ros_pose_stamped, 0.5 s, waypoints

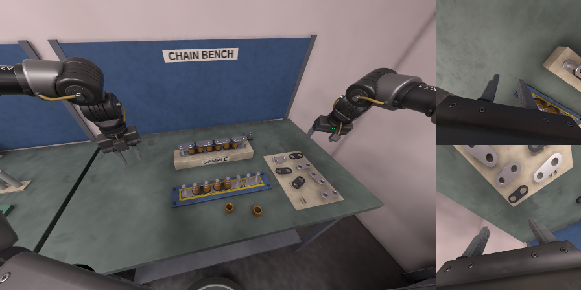R 734 -327 159, 39 -2 -92, 6 100 0, 83. L 430 404 171, 0 0 -100, 68 -73 0, 39. Base. Camera 133 17 563, 74 15 -66, 20 -98 0
right_pose: {position: {x: 0.7336, y: -0.3269, z: 0.1591}, orientation: {x: 0.027, y: 0.979, z: -0.005, w: 0.200}}
right_gripper: {position: 0.0834}
left_pose: {position: {x: 0.4301, y: 0.4041, z: 0.1714}, orientation: {x: 0.931, y: 0.365, z: 0.001, w: 0.000}}
left_gripper: {position: 0.0391}
base: {forward: 0.0000, left: 0.0000, turn_left: 0.000}

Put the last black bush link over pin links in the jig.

right_pose: {position: {x: 0.7342, y: -0.3261, z: 0.1592}, orientation: {x: 0.027, y: 0.979, z: -0.005, w: 0.200}}
left_pose: {position: {x: 0.4301, y: 0.4040, z: 0.1714}, orientation: {x: 0.931, y: 0.365, z: 0.001, w: 0.000}}
base: {forward: 0.0000, left: 0.0000, turn_left: 0.091}
